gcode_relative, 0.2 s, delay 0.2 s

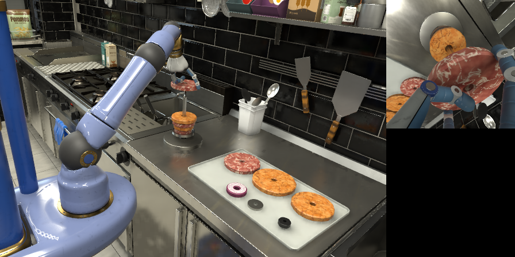R 612 274 283, 27 6 -96, 94 23 27, 104, tips 0 25 107, 69 34 148, -70 34 147. Base. Camera -184 -760 673, 59 69 -41, 78 -63 6

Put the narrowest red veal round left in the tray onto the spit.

G91 G1 X1.0 Y0.4 Z-17.8 A0.0 B0.0 C0.0 S89.2
